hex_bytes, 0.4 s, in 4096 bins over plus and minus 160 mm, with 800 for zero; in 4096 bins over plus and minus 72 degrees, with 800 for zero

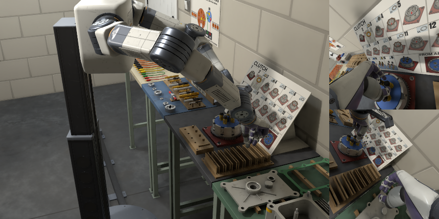R 292 725 1112, 0 100 0, 72 0 69, 10, tips 15 34 124, 23 59 125, 6 59 126, -10 40 66, -21 39 59. L 283 767 1414, 1 100 1, -51 1 -86, 11, tips 15 -28 124, 15 -66 126, 6 -43 73, -10 -40 66, -22 -40 59. Base. Camera 1746, -1 46 89, 100 2 0

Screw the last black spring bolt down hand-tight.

800800800800800800E528008008008008008008008008008008008008008008007F28047FC7FB80253EFFF8017A77F78108587F680080080080080080080C80D807800800800
